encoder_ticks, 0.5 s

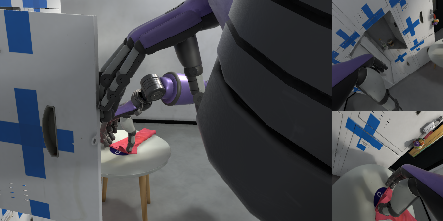R joints 41 52 -29 108 21 -80 54, 814 -580 430, 0 -10 -99, 92 -40 4, 84, tips 26 26 217, 37 137 219, 7 137 219, -22 137 213, -48 141 191. L joints 113 17 -74 121 -116 109 -85, 662 3 815, 0 0 -100, -100 0 0, 168, tips 26 18 216, 37 -182 218, 7 -183 219, -22 -184 213, -49 -181 180. Torso joints 130. Camera 681 562 1010, -6 -94 -33, -100 5 6
2515,2634,1717,3277,2287,1133,2664,84,26,26,217,37,137,219,7,137,219,-22,137,213,-48,141,191,3332,2246,1207,3424,733,3293,1075,168,26,18,216,37,-182,218,7,-183,219,-22,-184,213,-49,-181,180,130

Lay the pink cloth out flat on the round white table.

2559,2564,1670,3273,2234,1085,2684,96,30,19,218,37,142,219,7,142,219,-22,144,213,-48,146,191,3332,2246,1208,3423,734,3293,1074,168,26,18,216,37,-182,218,7,-183,219,-22,-184,213,-49,-181,180,130
